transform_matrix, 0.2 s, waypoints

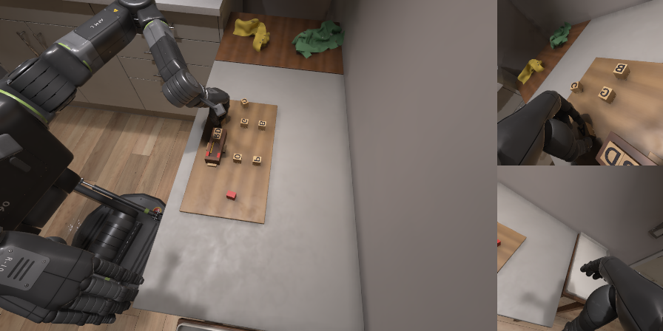R 421 -62 252, 0 0 -100, 100 0 0, 96, tips 15 -12 123, 21 106 124, 4 106 125, -13 107 122, -28 104 102. L 391 439 37, 0 0 -100, -29 -96 0, 12, tips 15 -27 125, 15 -63 126, 6 -43 74, -10 -40 66, -21 -39 59. Camera 636 -21 638, -14 46 -87, 95 32 2
right matrix: -0.001 1.000 -0.002 0.421 1.000 0.001 -0.002 -0.062 -0.002 -0.002 -1.000 0.252; gripper: 0.096; thumb: 0.015 -0.012 0.123; index: 0.021 0.106 0.124; middle: 0.004 0.106 0.125; ring: -0.013 0.107 0.122; little: -0.028 0.104 0.102
left matrix: 0.959 -0.285 0.004 0.391 -0.285 -0.959 0.003 0.439 0.003 -0.004 -1.000 0.037; gripper: 0.012; thumb: 0.015 -0.027 0.125; index: 0.015 -0.063 0.126; middle: 0.006 -0.043 0.074; ring: -0.010 -0.040 0.066; little: -0.021 -0.039 0.059

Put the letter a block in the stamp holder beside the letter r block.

right matrix: -0.001 1.000 -0.001 0.421 1.000 0.001 -0.001 -0.062 -0.001 -0.001 -1.000 0.251
left matrix: 0.958 -0.285 0.004 0.391 -0.285 -0.958 0.003 0.439 0.003 -0.004 -1.000 0.037; gripper: 0.000; thumb: 0.015 -0.035 0.123; index: 0.016 -0.055 0.123; middle: 0.006 -0.043 0.073; ring: -0.010 -0.040 0.065; little: -0.022 -0.039 0.058
